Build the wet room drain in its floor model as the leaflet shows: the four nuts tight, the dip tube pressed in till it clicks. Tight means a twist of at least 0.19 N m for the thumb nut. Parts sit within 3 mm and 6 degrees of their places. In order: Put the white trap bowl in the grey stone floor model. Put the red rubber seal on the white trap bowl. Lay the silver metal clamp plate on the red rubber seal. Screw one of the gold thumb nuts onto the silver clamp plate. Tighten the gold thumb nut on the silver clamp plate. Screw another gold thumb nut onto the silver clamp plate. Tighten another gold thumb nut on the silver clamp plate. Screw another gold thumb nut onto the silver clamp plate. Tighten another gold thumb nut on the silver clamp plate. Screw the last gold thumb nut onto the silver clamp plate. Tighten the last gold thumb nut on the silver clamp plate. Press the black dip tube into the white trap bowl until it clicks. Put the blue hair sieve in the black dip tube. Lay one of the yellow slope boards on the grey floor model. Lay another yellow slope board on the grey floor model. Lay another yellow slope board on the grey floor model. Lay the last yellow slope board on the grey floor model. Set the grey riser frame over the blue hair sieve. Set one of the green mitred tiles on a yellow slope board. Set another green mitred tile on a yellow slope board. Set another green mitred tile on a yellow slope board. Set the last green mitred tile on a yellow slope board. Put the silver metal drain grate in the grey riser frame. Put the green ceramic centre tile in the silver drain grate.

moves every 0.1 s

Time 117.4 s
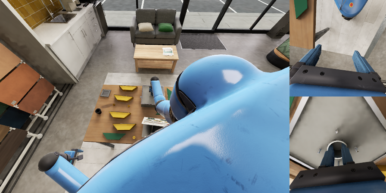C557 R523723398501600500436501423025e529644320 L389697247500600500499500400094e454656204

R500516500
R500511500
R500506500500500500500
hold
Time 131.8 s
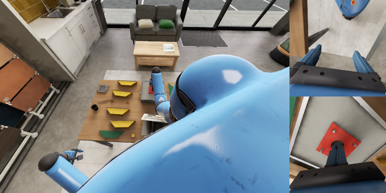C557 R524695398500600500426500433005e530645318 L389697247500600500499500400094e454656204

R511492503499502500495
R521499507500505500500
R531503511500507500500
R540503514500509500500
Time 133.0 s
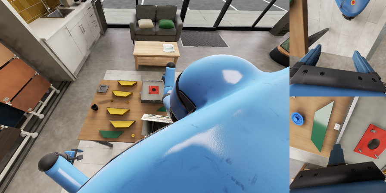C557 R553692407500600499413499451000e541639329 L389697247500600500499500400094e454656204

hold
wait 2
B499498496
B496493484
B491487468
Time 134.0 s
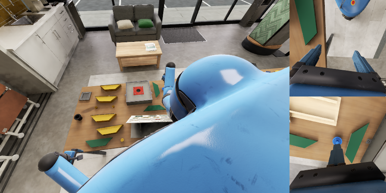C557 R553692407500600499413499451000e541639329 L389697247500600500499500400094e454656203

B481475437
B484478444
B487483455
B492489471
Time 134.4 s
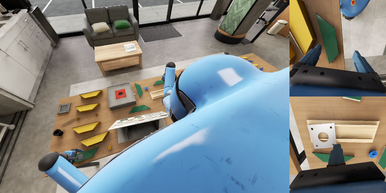C557 R553692407499600499413499451000e540639329 L388696247500600500499500400094e453656204

B497495487
hold
hold
hold
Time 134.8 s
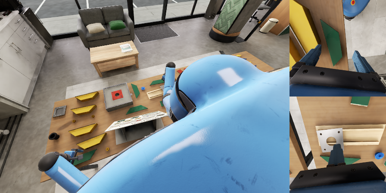C557 R553692407500600499413499451000e541639329 L389697247500600500499500400094e454656204

hold
hold
hold
hold
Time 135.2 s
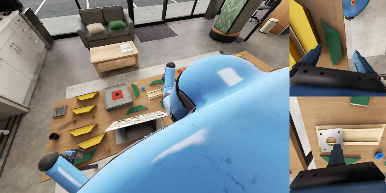C557 R553692407500600499413499451000e540639329 L389696247500600500499500400094e453656204

hold
hold
R502504501500507500500 L500501500
R505509503500516500500
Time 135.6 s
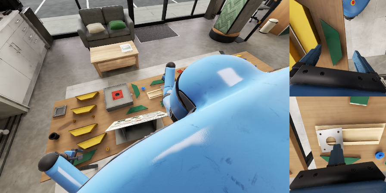C557 R553692407500600499412499452000e541638329 L389697247500600500499500400094e454656204

R508516505500524500500
R509520506500530500500
R509520507501532500500
R509519507501532499500
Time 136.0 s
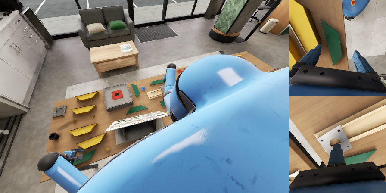C557 R557699410499600499400499496000e543636332 L389696247500600500499500400094e454656204

R507517505500528499500
R506514504500522500500
R505511503501515500500
R503508502501510500500
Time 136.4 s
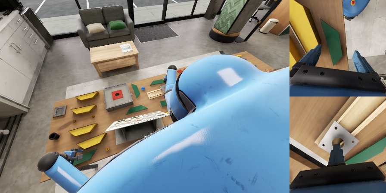C557 R560703412500600499404500529000e544634335 L389696247500600500499500400094e454656204

hold
R500504500500501500500
hold
hold
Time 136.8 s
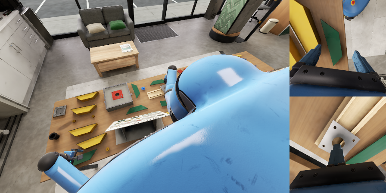C557 R560704412500600500406500535000e545633335 L389696247500600500499500400094e454656204

R498512499
R497520498500499500500
R497520498
R499515500500500500518
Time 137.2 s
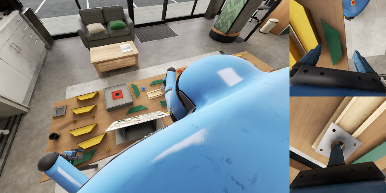C557 R559710412500600499406500534000e544633336 L389696247500600500499500400094e454656204

R500510500
hold
hold
hold
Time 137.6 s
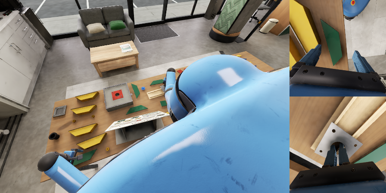C557 R559711412500600499406500534013e544632336 L389696248500600500499500400094e454656204

hold
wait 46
R500502500
R500492500
R500483500
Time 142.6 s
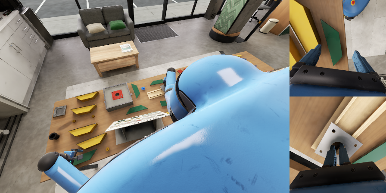C557 R559709412500600499406500534014e544633335 L389696247500600500499500400094e454656204

R500483500
R500488500
R500495499
hold
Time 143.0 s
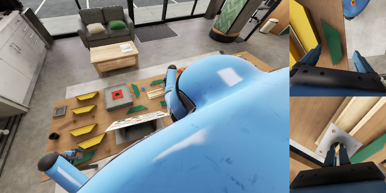C557 R559702412500600500406500534014e544634334 L389696248500600500499500400094e454656204

hold
hold
hold
R488502497501496500500
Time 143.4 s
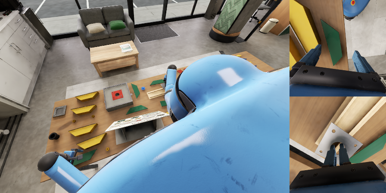C557 R559702412500600500406500534014e544634334 L389696247500600500499500400094e454656204

R474500494501491500500
R460500491500487500500
R450499489499484500500
R445499487500482500500
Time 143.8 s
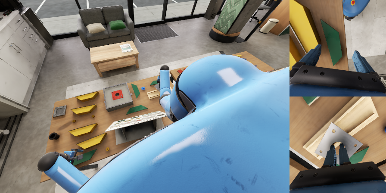C557 R540700408500600500401500513014e537639329 L389696247500600500499500400094e454656204

R444498487500481500500
R443498486500481500500
R442498486500481501500
R442498486500481501500
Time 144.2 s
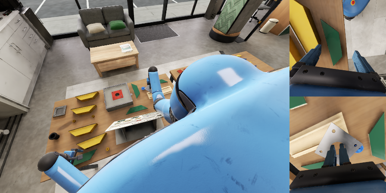C557 R517698402500600500401500487014e527643323 L389696247500600500499500400094e454656204

R442497486499481500500
R443497487499481500500
R443497488500481500500
R442498487500481501500
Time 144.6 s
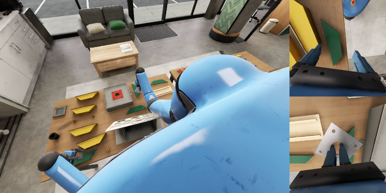C557 R488695395501600500411500455014e517643321 L389696247500600500499500400094e454656204

R442498487500481501500
R442497487500481500500
R442497487500481500500
R443498487500481501500
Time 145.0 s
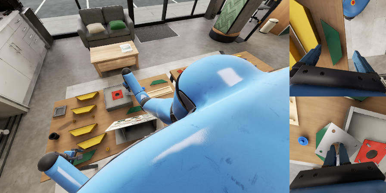C557 R462692390501600500428500430014e506639322 L389696247500600500499500400094e454656204

R444499487500481501500
R446499488500482500500
R451499488500484500500
R461500490500487501500
